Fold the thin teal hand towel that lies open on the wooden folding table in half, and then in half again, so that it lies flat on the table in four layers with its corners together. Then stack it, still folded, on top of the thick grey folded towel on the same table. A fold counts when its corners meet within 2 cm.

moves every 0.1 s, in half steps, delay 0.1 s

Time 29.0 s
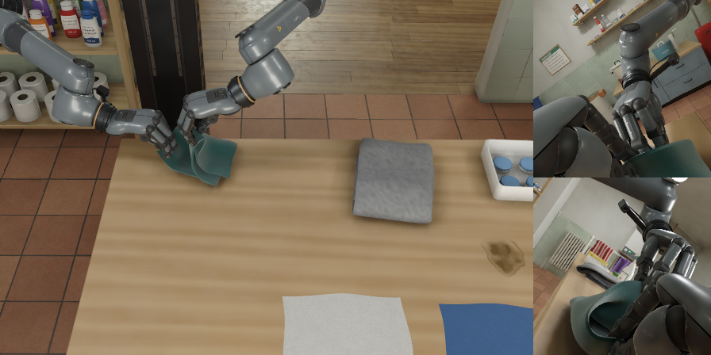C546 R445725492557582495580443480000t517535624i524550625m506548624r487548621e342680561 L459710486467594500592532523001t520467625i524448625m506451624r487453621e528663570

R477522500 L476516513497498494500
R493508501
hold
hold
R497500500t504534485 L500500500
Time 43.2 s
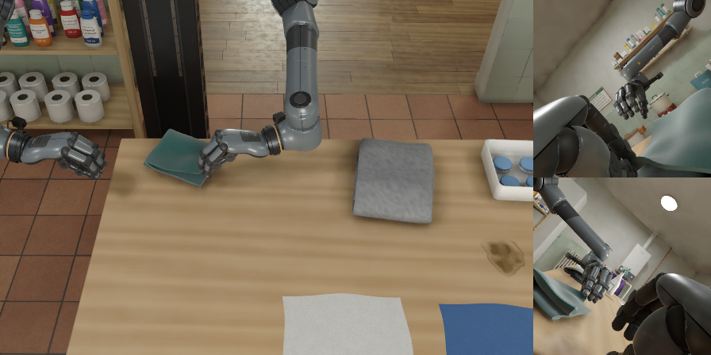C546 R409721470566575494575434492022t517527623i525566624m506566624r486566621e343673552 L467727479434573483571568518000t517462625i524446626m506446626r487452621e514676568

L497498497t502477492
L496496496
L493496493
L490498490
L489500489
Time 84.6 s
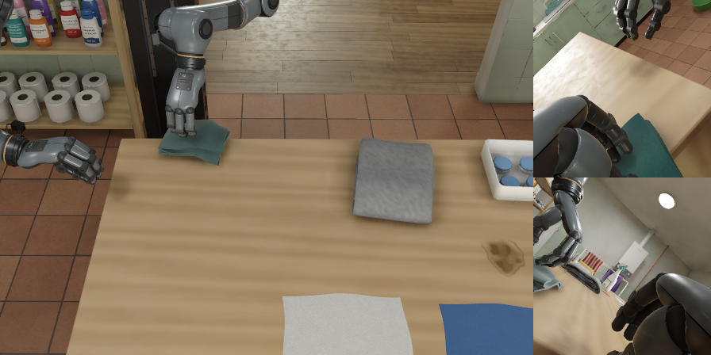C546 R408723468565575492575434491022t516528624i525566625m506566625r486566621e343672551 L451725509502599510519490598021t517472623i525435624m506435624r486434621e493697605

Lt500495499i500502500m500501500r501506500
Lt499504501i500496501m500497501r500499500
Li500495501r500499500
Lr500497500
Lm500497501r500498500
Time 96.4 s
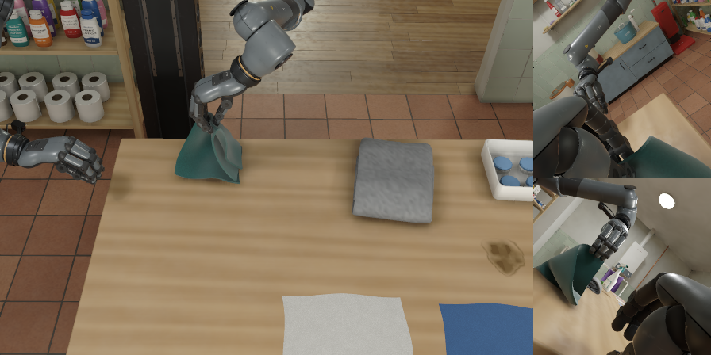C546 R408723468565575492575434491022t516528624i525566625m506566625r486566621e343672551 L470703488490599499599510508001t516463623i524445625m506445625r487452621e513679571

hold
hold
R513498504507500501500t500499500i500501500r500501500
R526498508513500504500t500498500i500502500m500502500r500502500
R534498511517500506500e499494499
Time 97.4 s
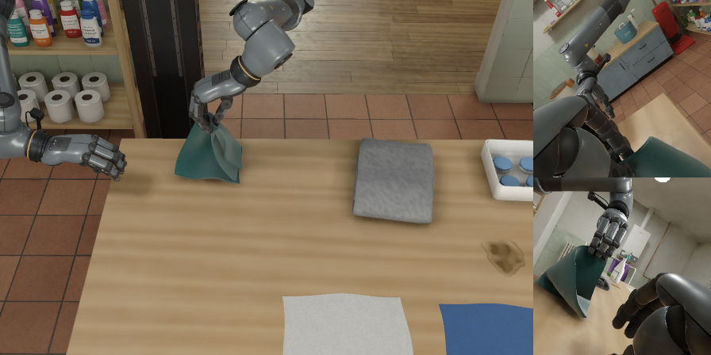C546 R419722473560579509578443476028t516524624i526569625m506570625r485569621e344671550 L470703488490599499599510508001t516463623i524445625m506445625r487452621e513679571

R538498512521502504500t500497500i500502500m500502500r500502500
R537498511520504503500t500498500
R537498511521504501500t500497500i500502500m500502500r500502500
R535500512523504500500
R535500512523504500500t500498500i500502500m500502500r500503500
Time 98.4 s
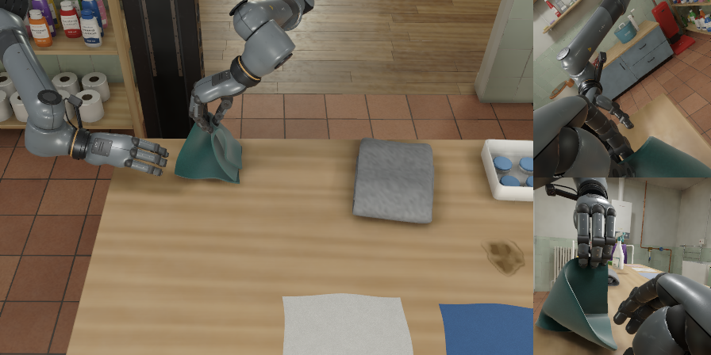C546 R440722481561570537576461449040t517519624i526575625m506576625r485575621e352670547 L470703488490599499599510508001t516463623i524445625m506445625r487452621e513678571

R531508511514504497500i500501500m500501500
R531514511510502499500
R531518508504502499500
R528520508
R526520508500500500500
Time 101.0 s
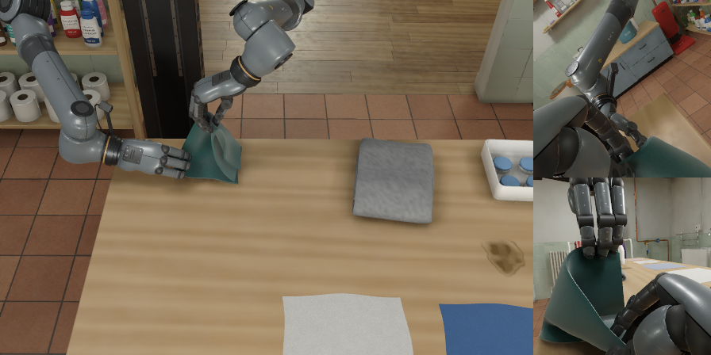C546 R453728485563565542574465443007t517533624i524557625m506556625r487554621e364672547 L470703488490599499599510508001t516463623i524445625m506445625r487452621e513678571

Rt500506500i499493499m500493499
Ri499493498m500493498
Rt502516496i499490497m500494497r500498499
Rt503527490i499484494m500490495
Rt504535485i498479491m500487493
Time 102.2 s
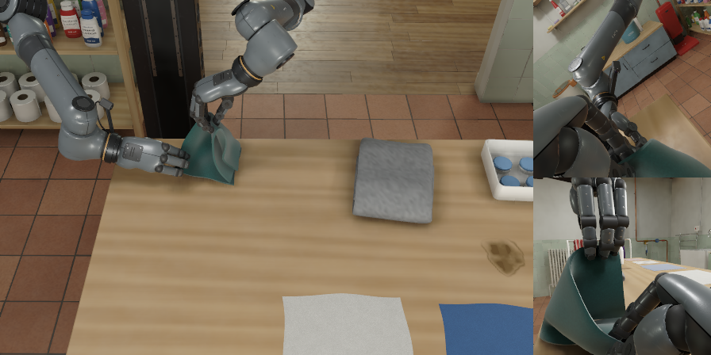C546 R453726484562568539575464444001t516534625i524551625m506553626r487548621e362672547 L470702487488599500599512511001t516463623i524445625m506445625r487452621e513679571

R503454497477504511500e443482495 L513480490502482513500
R501452496476504510500e450478493 L513480490502480513500
R501454496477504509500 L513480490502480513500t504473488
R499454493480510511500 L514480486500478511500
R496456490482514513500 L511482483500476508500
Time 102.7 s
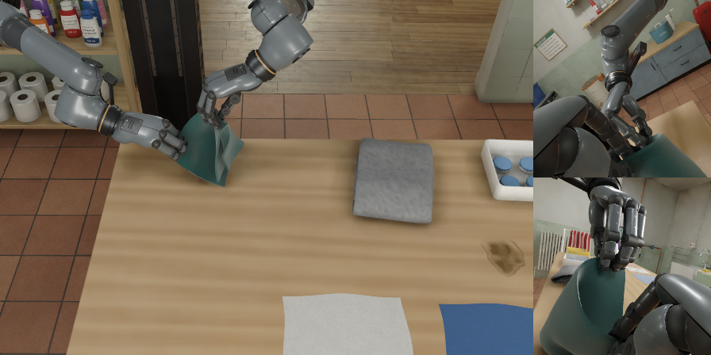C546 R453714482556580521576461448001t516534625i524551625m506553627r487548621e348667546 L473697484477597497593523529001t516462623i524445625m506444625r487452621e513680573

R491460486486518511500 L510486482500474506500
R487466485492522511500 L508490480501474504500
R489466486494522511500 L508490477503472503500
R491468486496522510500 L508490477501472501500
R489470483494524511500 L510490479500472503500
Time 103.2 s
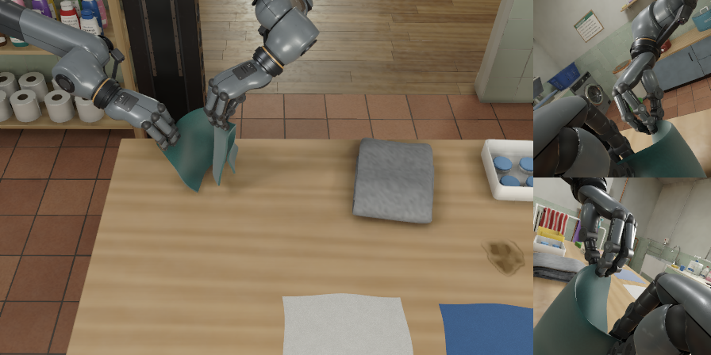C546 R450704478548588503570464439001t516534625i524551625m506553627r487548621e339657543 L476693478474596493582526551001t516462623i524445625m506444625r487452621e513681575

R487468482494526511500 L508490480500472503500
R489470483494524511500 L508490480500474503500
R489470480494524511500 L507490479500474503500e487510502
R489472477496524513500 L507492476501472501500
R489476477499524513500 L505494475500472500500
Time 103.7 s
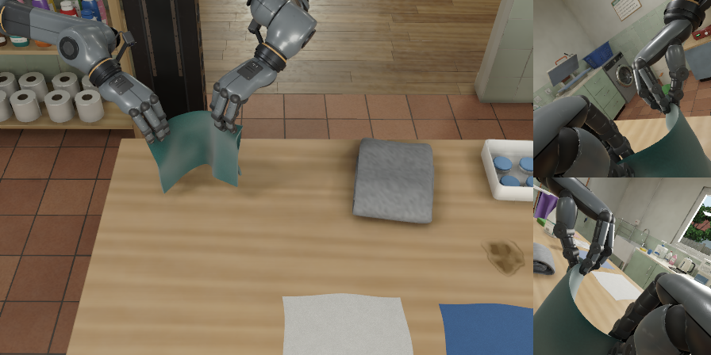C546 R447696472537592488558467425001t515534625i524551625m506553627r487548621e340665547 L479691472474596487565528571001t515462623i524445625m506444626r487452621e511683576

R490482473500524511500m500486493 L505494472500472497500
R490486470501526510500 L504496470503472497500
R490488468501526510500 L501498467503470497500
R490488468501526510500t506535485 L503498466501472496500
R490490468503526508500 L503498466503472497500
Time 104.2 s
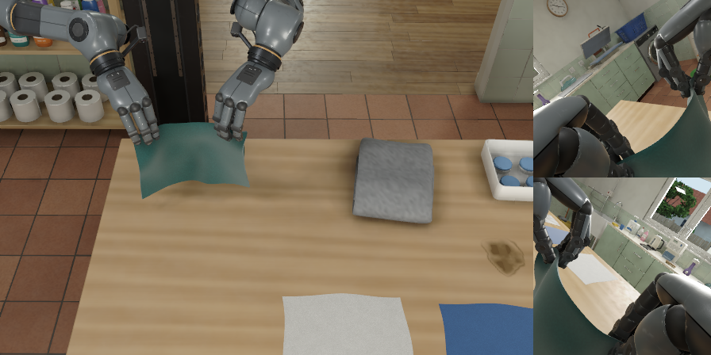C546 R443692464524595482541473413001t515534625i524550625m506553627r487548621e347665545 L480689464480596482544525586001t515462623i524446625m506444626r487452621e507684574

R491490466503526508500e530482481 L503500466503472497500
R493492465503526508500 L503500466501472496500
R493496462504526507500 L503502463501470496500
R494502458503526506500 L503506458501470496500
R495508456501526504500 L503510455501472496500
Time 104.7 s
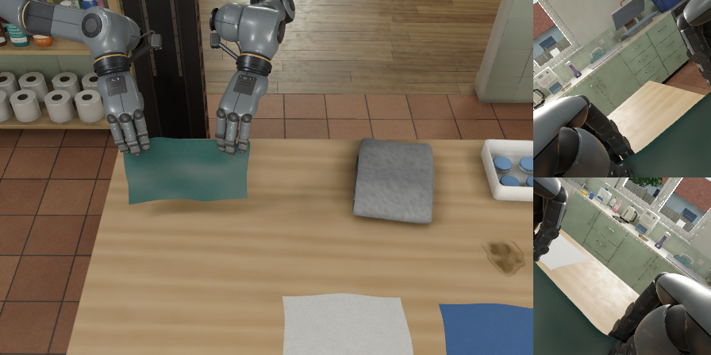C546 R441690454512597481520479404001t514534625i524550625m506553627r487548621e356662540 L481690454488597481519521596001t514462623i524446625m506444626r487452621e502683568

R495510462501524504500 L504510462501478496500
R496506470501518504500 L503506472500482497500
R496504484500510503500 L503502486
hold
R496500501
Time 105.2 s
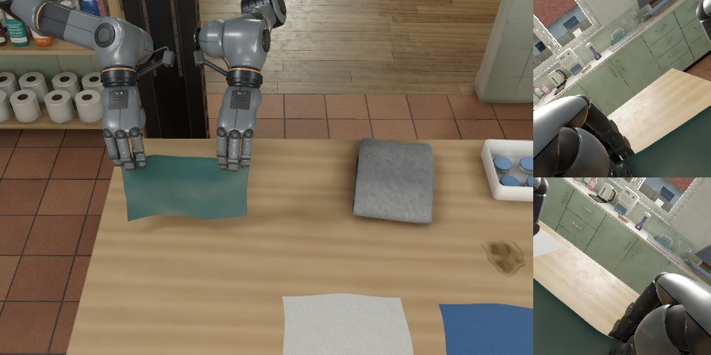C546 R441692446506598481505481402001t514534625i524550625m506553627r487548621e367658538 L482692445493598480505520598001t514462623i524446625m506443626r487452621e497681562

hold
hold
hold
hold
hold
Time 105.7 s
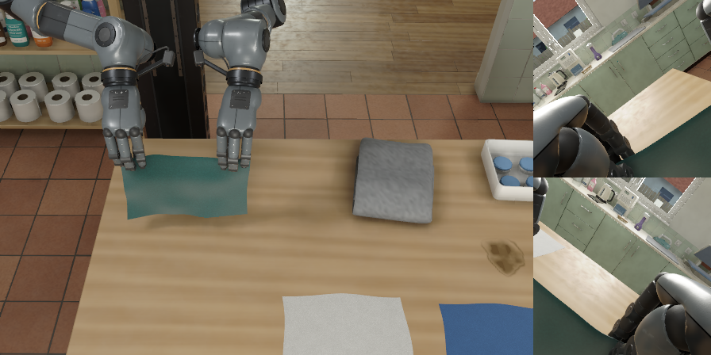C546 R441692446506598481504480402001t514534625i524550625m506553627r487548621e367658538 L482692446493598480505520598001t514462623i524446625m506443626r487452621e497681562

hold
hold
hold
hold
hold
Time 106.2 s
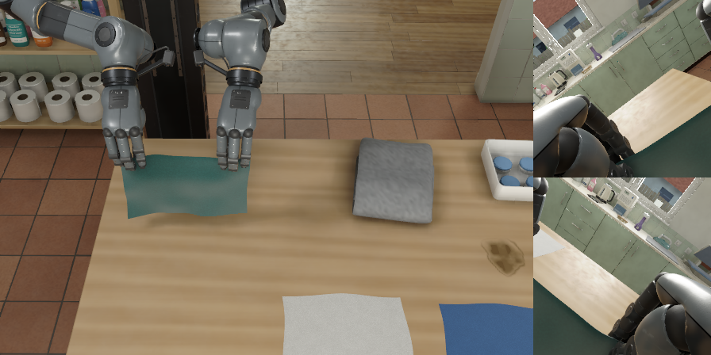C546 R441692446506598480504480402001t514534625i524550625m506553627r487548621e367658538 L481692446494598480505520598001t514462623i524446625m506443626r487452621e497681562

hold
hold
hold
hold
hold
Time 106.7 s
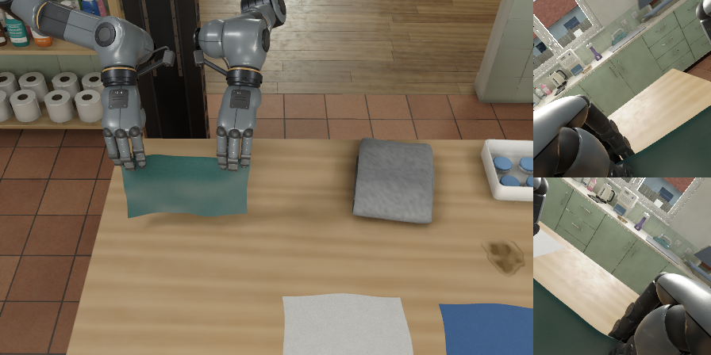C546 R441692446506598480504480402001t514534625i524550625m506553627r487548621e367658538 L481692446493598480505520598001t514462623i524446625m506443626r487452621e497681562

hold
hold
hold
hold
hold
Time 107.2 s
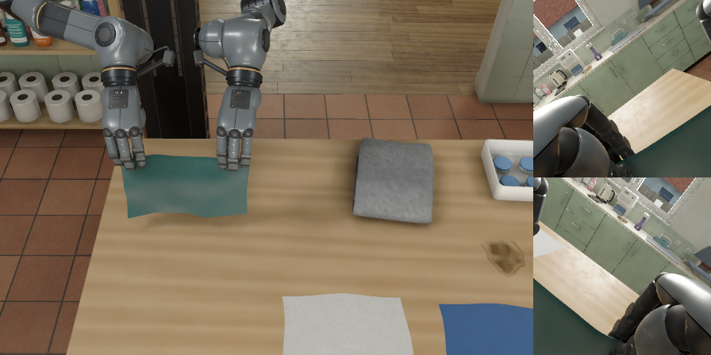C546 R441692446506598480504480402001t514534625i524550625m506553627r487548621e367658538 L481692446493598480505520598001t514462623i524446625m506443626r487452621e497681562

hold
hold
R497524514493500501500 L502522516494500497500
R500546528486498503500 L502544530487500496500
R500552542484498504500 L500552542483500497500
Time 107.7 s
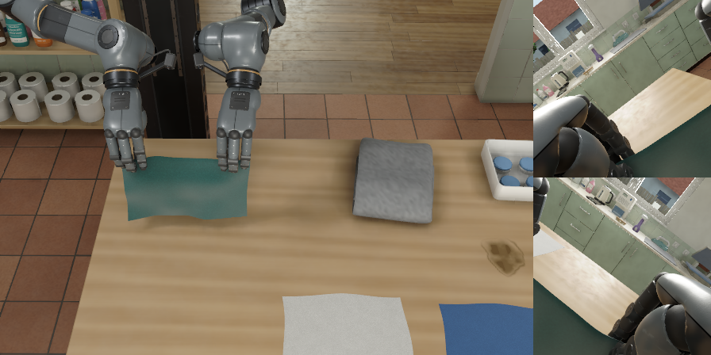C546 R441695448506597477505477403001t514534625i524550625m506553627r487548621e366660539 L481695447495597477505523597001t514462623i524446625m506443626r487452621e497682564

R500548548483500503500 L499546550482500499500
R500544554484500502500e470536527 L499544555484500499500
R500540557486498500500 L500540557486500500500
R499540558486500500500 L500538557486500500500
R500538559486500500500 L500536557486500500500
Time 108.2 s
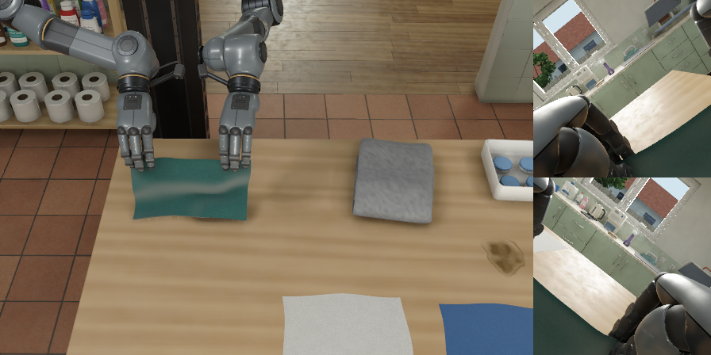C546 R441707461505593463505462408001t514534625i524550625m506554627r487548621e359671546 L481707461496593462505538592001t514462623i524446625m506443626r487452621e496693584

R500538559486500500500 L500538559484500502500
R500536557486500500500e482524530 L500538559484500502500
R502536558484500499500e483522528 L502536558486500500500
R499536558484500499500e485522530 L500534557484500502500
R499536558484500499500 L500536559484500502500e488498578
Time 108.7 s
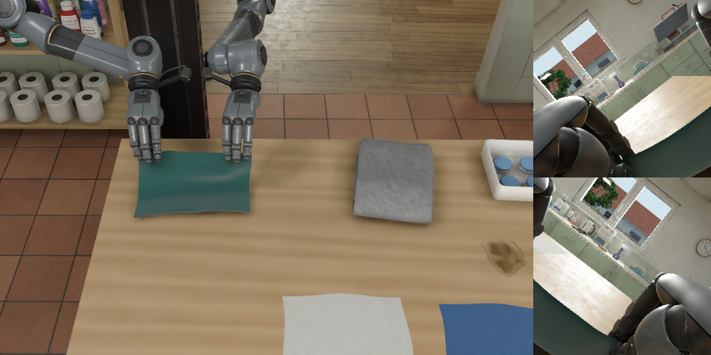C546 R441716476505586449505449414001t514534625i524550625m506554627r487548621e354679555 L481716476496586449504551586001t514462622i524446625m506443626r487452621e492697607

R500534559483500500500 L500534559483500500500e486494574
R502534561483500500500 L500536559482500502500e474494569
R500534559483500500500 L500536559483500503500e465490567
R500532559483500500500 L500532559483500503500e464488562
R500530559483498500500 L500530559483500500500
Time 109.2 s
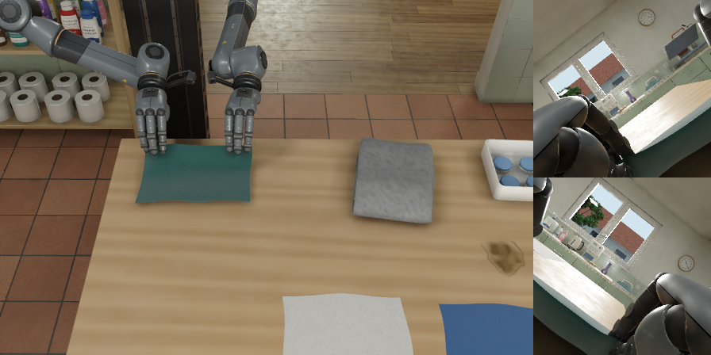C546 R441725492506577436504436424001t514535625i524551625m506554628r487548621e351685563 L481725492495577436504564577001t514462622i524446625m506443626r487452621e485696627

R500526554486498500500 L502526552486500500500
R500520542490500499500 L502520541487500502500
R500510523 L502512524
R500504506499500501500
hold
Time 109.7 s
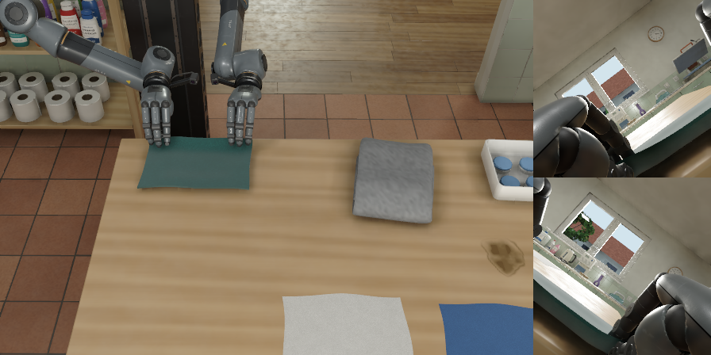C546 R441730503507570429504429430001t514535624i524551625m506554628r487548621e351688569 L481729503494569428504572569001t514462622i524446625m506443626r487452621e478693638

R500500497500500500500
hold
R499500501t506531487i499483492m500487493r500501500 Lt506476490i499516493m500511495
R499500504t505518493i500494497m500495495r499507501 L500500503t505488496i500506497m500504497r499493500
Rt503501498i501509500m500506497r499514501 L499502504t503503500i501494499m500496498r499490500
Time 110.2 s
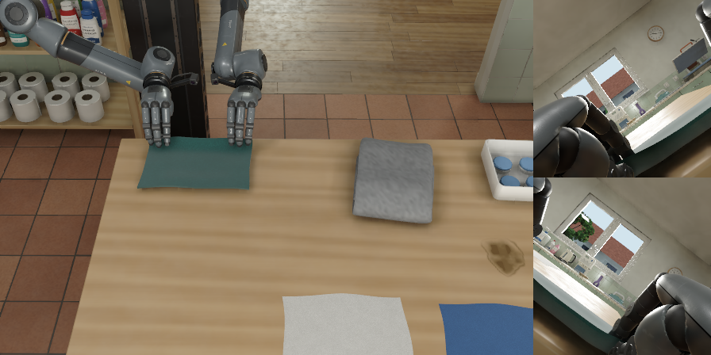C546 R441730503507570429504428430001t514535624i524552625m506554628r487548621e352688569 L481730503494569428504572569001t514462622i524446625m506443626r487452621e478693638

R500500503t503493499i501514500m500512499r499516501 Lt503509501i501490500m500493498r499486501
Rt503491500i501514500m500510498r499510500 Lt503511501i501490500m500493499r499492499
Ri501508499m500506499r500505499 Li501494500m500495500r499493499
Rt500497500i500501499m500501499 Lt500503500i500498500m500499500
R500500506t500497500i500500499m500501500r500503500 L500498506t500502500i500499500m500499500r500495500
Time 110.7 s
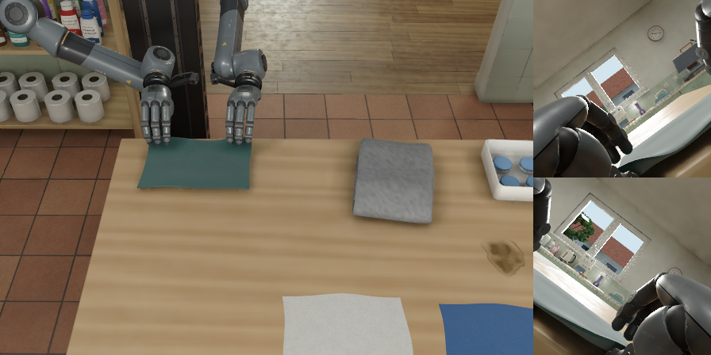C546 R441730504507570429504428430021t517529623i525567625m506566624r486565621e351688569 L481730503494569428504572569021t517472623i525434624m506434624r486437621e477692638

R500498523 L502496524i500499500m500499500
R499488541t500493500i500504500m500504500r500505500 L502488541t500504500i500496500m500496500r500495500
R498464548t500491501i501506501m500506500r499506500e480500509 L503464548500502500500t500506500i501494500m500494500r499494500
R493448541501496501500t500495500i500504500m500504500r500504500 L506448540503506500500t500504500i500496500m500496500r500497500
R493460518507486501500t500496500i500504500m500505500r500504500 L510460518507514499500t500505500i500495500m500495500r500496500
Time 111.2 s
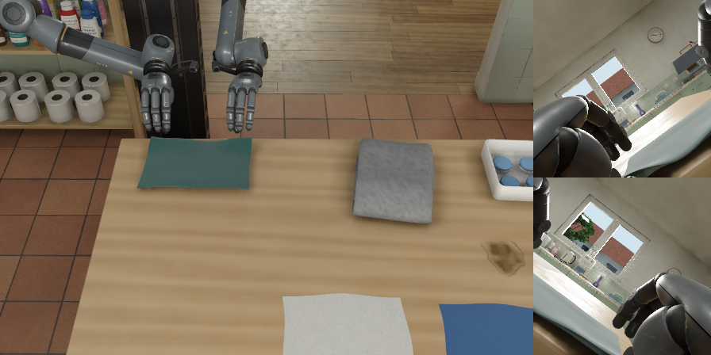C546 R440724512507570429504429430033t517521623i526571625m506571624r485571621e349689571 L481724512494570429504572570031t517477623i526429625m506430624r485429621e478689646

R491478497510478501500i500503500r500503500 L510478499510522499500r500497500
R493488487510474501500t500497500i500504500m500504500r500504500 L508486489511526497500t500504500i500496500m500496500r500496500
R494492489511474503500t500497500i500504500m500503500r500504500 L507490487511528497500t500503500i500497500m500497500r500497500
R493492490511474503500 L508490489510526496500t500503500i500497500m500497500r500497500
R491492492511474503500t500497500i500503500m500503500r500503500e459458476 L507492490510526496500t500504500i500497500m500497500r500497500
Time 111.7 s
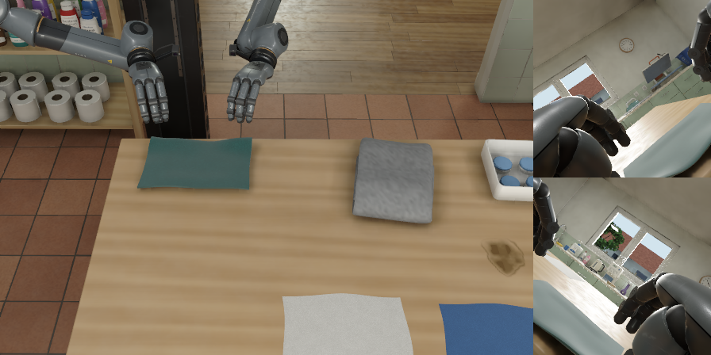C546 R439719512520577439522436426042t517517623i526576624m506576624r485577621e337683568 L483719512481577439522564573041t517482623i526424625m506424624r485424621e508681644

R490492490510474504500 L506492491510526496500r500497500
R491494489510474504500t500497500i500503500m500503500r500503500 L508490489510526496500t500503500i500497500m500497500r500497500
R494492489511474506500 L507490487511526494500t500502500
R494492489510474507500t500497500i500503500m500503500r500503500 L506492489510526493500t500503500i500497500m500497500r500497500
R493492490509474506500 L506492491510526493500
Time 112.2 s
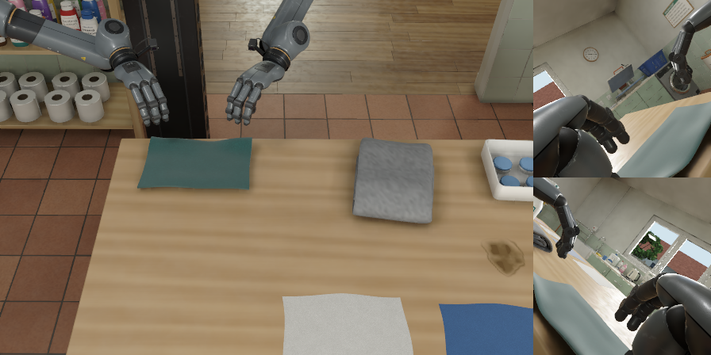C546 R437718510529583453543445429049t517514623i527580624m506580624r484580621e326671562 L485717509471583453543556571050t517486623i527420625m506420624r484420621e534664629

R493492490509474506500t500497500i500503500m500503500r500503500 L507490490508524494500t500503500i500497500m500497500r500497500e549418428
R494492492507478507500 L507492490507522493500i500498500m500498500e535428433
R496494493506484506500m500501500r500501500 L504494493506518494500e522444449
R497498497504492501500 L503496497e510474476
hold
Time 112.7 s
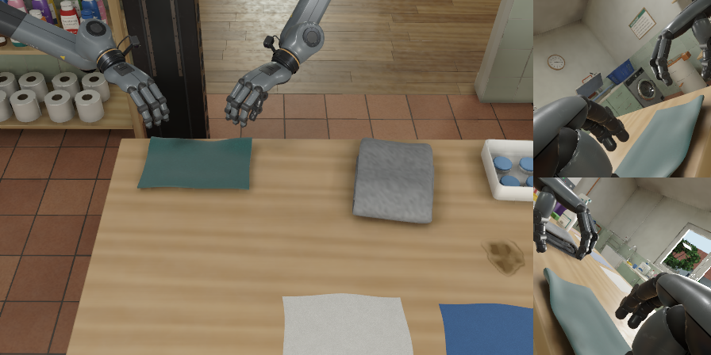C546 R436716507532588465559452435056t517511623i527583624m506583624r484583621e321661557 L486716507467588464559548565056t517489623i527417625m506417624r484417621e546645612

hold
R500498500
R497500492500498500500 L499502493500502500500
R494502469500490500500 L503504469500510500500
R493504445500482500500e501484487 L507504445500518500500
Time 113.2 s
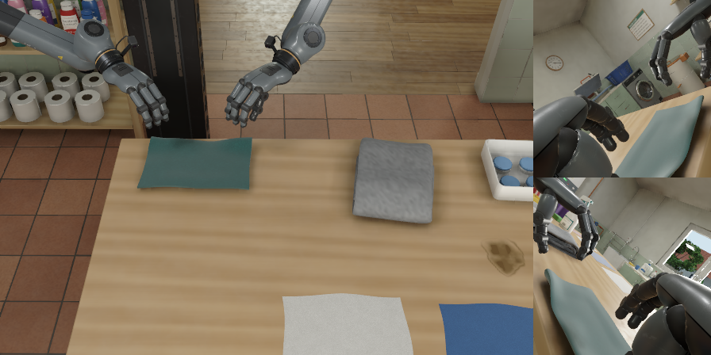C546 R435716507534588466561452437056t517511623i527583624m506583624r484583621e321660557 L486716506466587465560548564056t517489623i527417625m506417624r484417621e546644610

R491506429500478500500e506492489 L509504425500522500500
R488506421500474500500e513512498 L511506415500524500500
R487506419500472500500 L509504414500526500500
R484506420500472500500 L508502415499528499500
R484506420500474500500 L509504414499526499500
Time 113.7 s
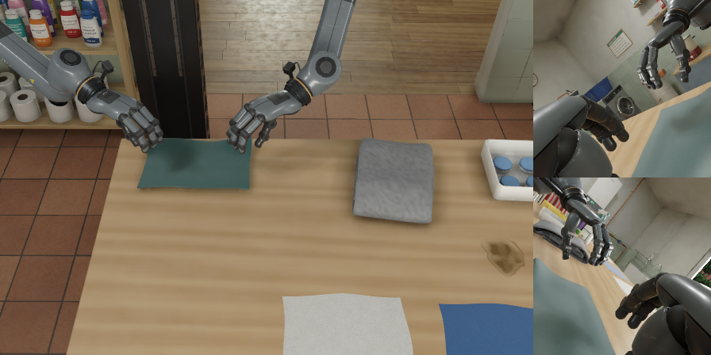C546 R433718486540588474574452452056t517511623i527583624m506583624r484583621e324661555 L488718486459587473573549548056t517489623i527417625m506417624r484417621e544644585

R487506422500476500500 L509506416500524500500
R491504432499478499500 L508506429500522500500
R493502451500484497500 L507504448500516497500
R496500476500492500500 L504498473
L501496493500502500500
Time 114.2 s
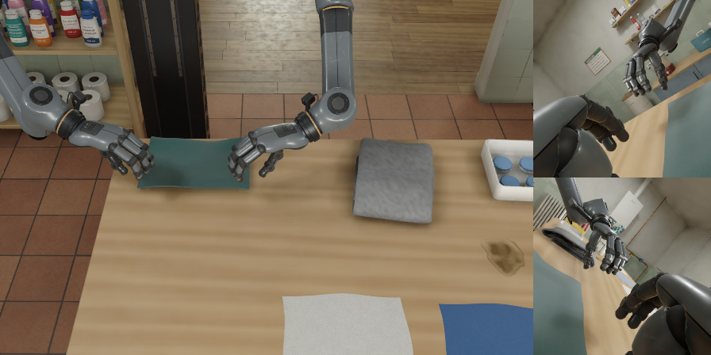C546 R431720469545588483581452468056t517511623i527583624m506583624r484583621e337667550 L490720467455588482581548532056t517489623i527417625m506417624r484417621e528652560

L503498503500500500500
hold
R499500499
hold
R500500500
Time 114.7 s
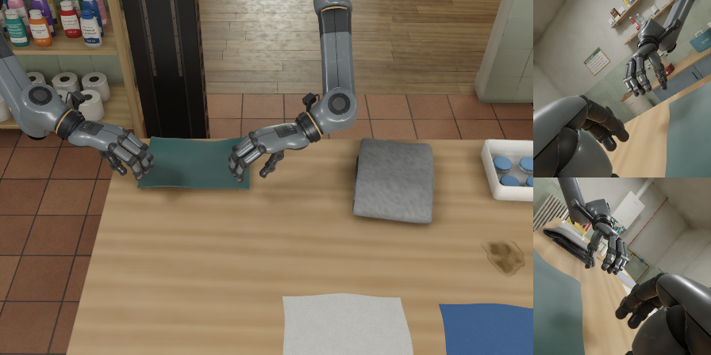C546 R430719469545588483582452468056t517511623i527583624m506583624r484583621e338666549 L490719467455588483582548532056t517489623i527417625m506417624r484417621e526652558

R509498514501496504500 L490498504501504496500
R524498535504492510500e496484490 L475498509506510489500
R537496548506488514500t500499500i500501500m500501500r500501500 L463496512507514484500t500501500i500499500m500499500r500499500
R543498556507486518500i500500501m500500501r500501500 L455496514510518482500t500500501i500500501m500500501r500500501
R543496559506486520500t500499500i500501500m500501500 L452494514510520479500t500501500i500499500m500499500r500499500
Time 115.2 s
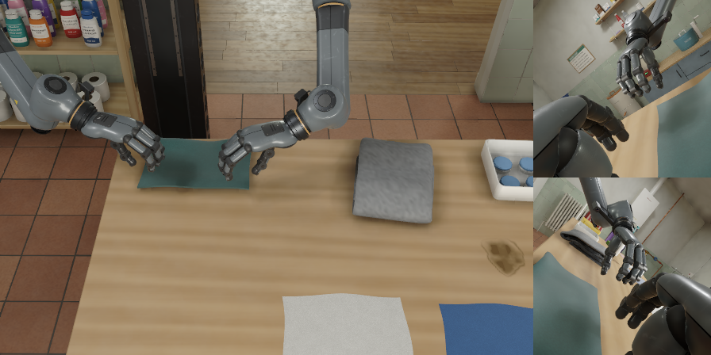C546 R436719477538592488587460472056t517510623i527583625m506583624r484583621e337663547 L484719470462592490588539527057t517490623i527417625m506416624r484417621e526649557

R544496561506484520500 L452494514510520479500
R544498561506484520500t500499501m500501500r500501500 L453496516507518479500t500501500r500499500
R546498562504486521500r500501500 L452496517507518479500
R550500558504486521500t500499500i500501500m500501500 L453500519507518479500t500501500i500499500m500499500r500499500
R555504549504484521500 L452506520507520479500
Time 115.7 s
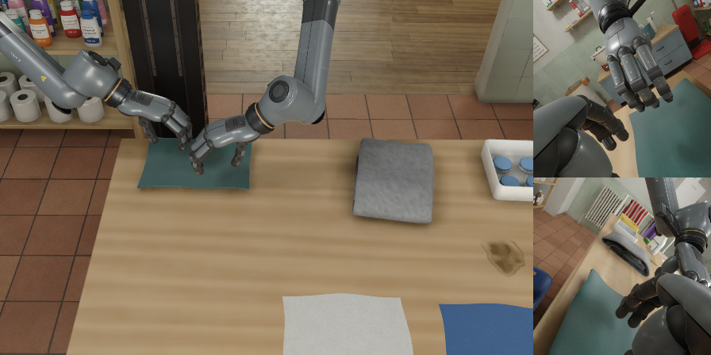C546 R448719494521598496596479484059t517509624i527584625m506585625r484585621e341648537 L472718474481598502598518512059t517491624i527416625m506416624r484415621e523641550

R562516536503484523500 L453518522506520480500
R568526525503486523500 L455532523503520483500
R555536515502490516500 L466542520503516489500
R528542505500496508500 L485544510
R506532500 L497532503500500497500
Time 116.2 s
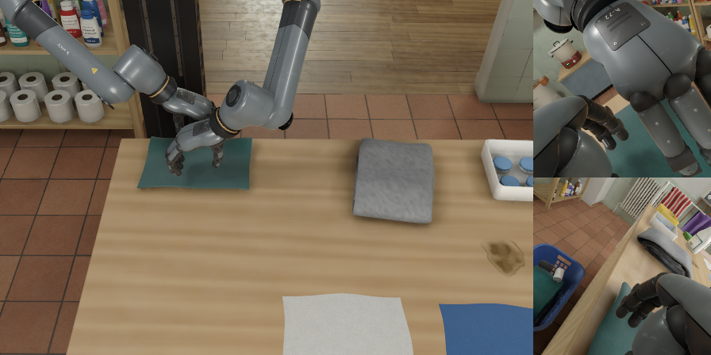C546 R462726502503600500600497496060t517509624i527585625m506585625r484585621e363641531 L462726480497600508600503496060t517491624i527415625m506415624r484415621e516640544

R499512501 L497512500499500499500
L497500500
hold
R500500500
R500502500 L500502500
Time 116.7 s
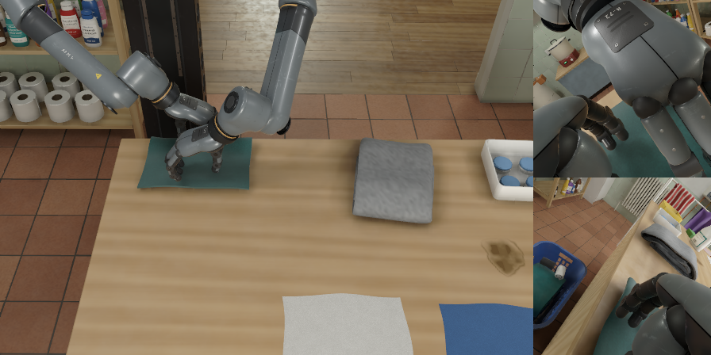C546 R463729502502600500600498495060t517509624i527585625m506585625r484585621e365643532 L461729480498600508600503496060t517491624i527415625m506415624r484415621e514642543

R500506500 L500506500
R500506500 L499506501
R500506500 L499506501
R500508500 L501508501
R501508501 L501508501
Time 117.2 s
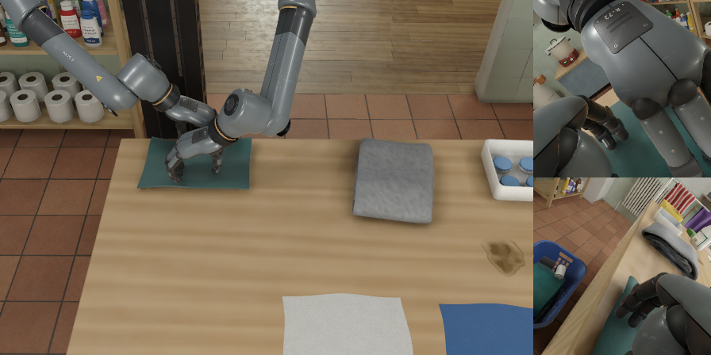C546 R463731502502600500600498495060t517509624i527585625m506585625r484585621e365644532 L461731480498600508600503496060t517491624i527415625m506415624r484415621e513643543

L500506500
R499504501
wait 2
Rt501500500
R500504500
R500506500 L500504500
L500506500
Rt501501500 L500506500
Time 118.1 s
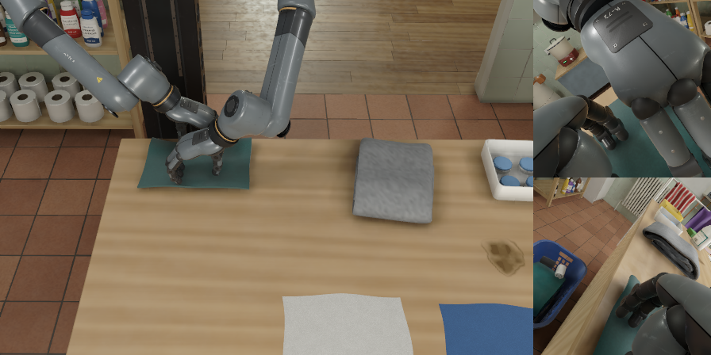C546 R463731502503600500600497495060t517508623i527585625m506585624r484585621e366645532 L461732480498600508600502496060t517491623i527415625m506415624r484415621e513644543

R500506500 L500506500
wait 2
Rt501504500i500496500m500497500r500497500 Lt500496500i500504500m500503500r500503500
R500508500t500506500i499495500m500495500r500495500 L501506501t500495500i500505500m500505500r500505500
Ri499495500 L501508501t500494500i500505500
Rt500506500i500495500m500495500r500495500 L500508500i500505500m500505500r500505500
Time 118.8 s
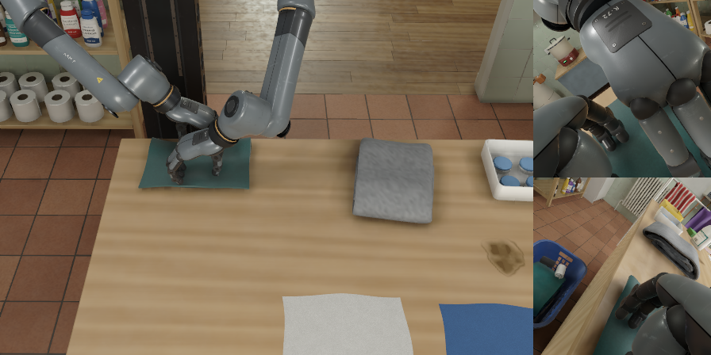C546 R463731502503600500600497495056t517509623i527582625m506582624r484581621e366645532 L462732480498600507600502496055t516490623i527419625m506418624r484418621e513644543

Ri500495500m500495500r500495500 Lt501495500i500505500m500505500r500505500
Rt501505500i500495500m500495500r500495500 Li500505500m500505500r500505500
Rt501505500i500495500m500495500r500495500 L500508500t500495500i500505500m500505500r500505500
Ri500495500m500495500r500495500 Lt500495500i500505500m500505500r500505500
Rt500505500i500495500m500495500r500495500 L500510500t500494500i500505500m500505500r500505500
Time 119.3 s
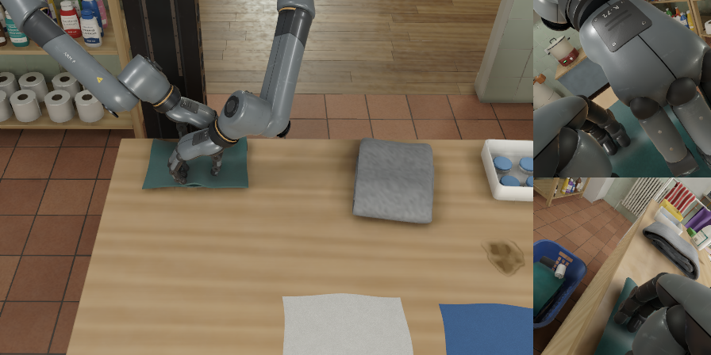C546 R463731502502600500600497495047t516513623i526575625m506577624r485574621e366645532 L461732480498600507600502496047t516488623i526425625m506424624r485425621e513644543

Rt500505500i500495500m500495500r500495500 Li500505500m500505500r500505500
Rt500506500i500495500m500495500r500495500 L500508500t500494500i499505500m500505500r500505500
R500510500i500495500m500495500r500495500 Li499506500m500505500r500505500
Rt501506500i500495500m500495500r500495500 Lt500494500i499506500m500505500r500505500
Rt501506500i499495500m500495500r500495500 Lt500494500i499506500m500505500r500505500
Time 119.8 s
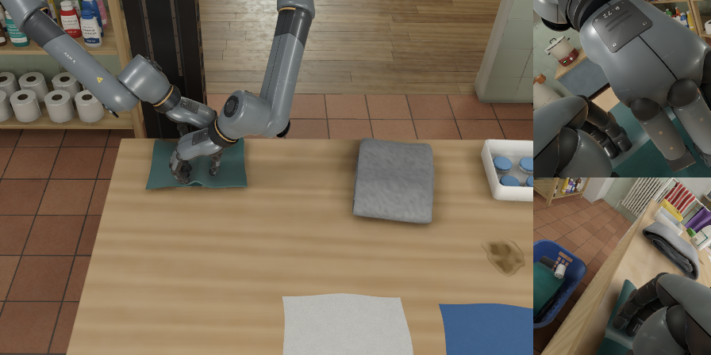C546 R463731502503600500600497495037t516516623i525568625m506571624r486566621e366645532 L461732480498600507600502496039t516486624i525432625m506429624r486433621e513644543

R497508500t501506500i499494500m500495500r500495500 Lt500493500i499507500m500505500r500505500
Rt501507500i499494500m500495500r500495500 Lt500493500i499507499m500505500r500505500
Rt501507500i499493500m500495500r500495500 Lt500497500i499508499m500505500r500505500
R500510500t501507500i499493499m500495500r500495500 Li499508499m500505500r500506500
Rt501507500i499492499m500495500r501494500 Lm500505500r501506500
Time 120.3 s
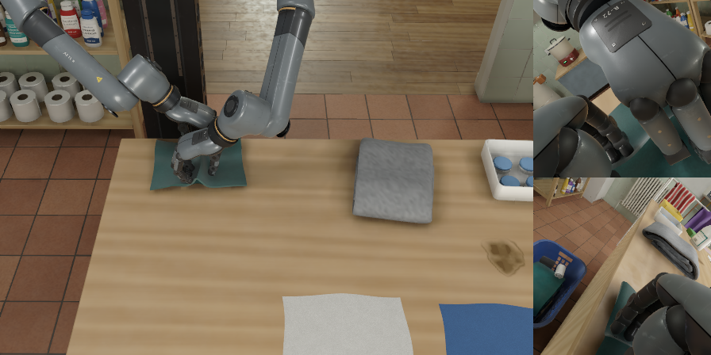C546 R463731502503600499600497495026t516521624i525562626m506565625r486559621e366645532 L461732480498600507600503496029t516484624i525439625m506436624r486440621e513644543

Rt501507500i499492499m500494500r501494500 L503508500i499507499m500505500r501506500
Rt501502500m500494500r501493499 Li500501499m500504500r501506500
R499510501i499493499m500493499r501493499 Lm500504500r501506499
Ri499493499m500493499r501493499 L503510497m500504501r501506499
R497510500m500493499 Lm500504500
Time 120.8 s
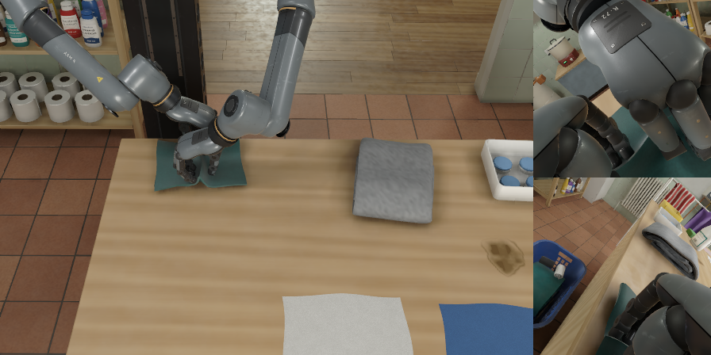C546 R463731502503600499600497495018t516522624i524553625m506559625r487552622e366645532 L461732480498600508600503496024t516483624i524442624m506443624r487449621e513644543

Rm500494499r500498499 Li500499500m500504500
R497510500m500494500 Lm500505500
Ri500497499m500494499
Rm500494499 Lt500492499m500499500r500497500
Rt502515497i500495498m500497498r500497499 Lt501478496i499507498m500503498
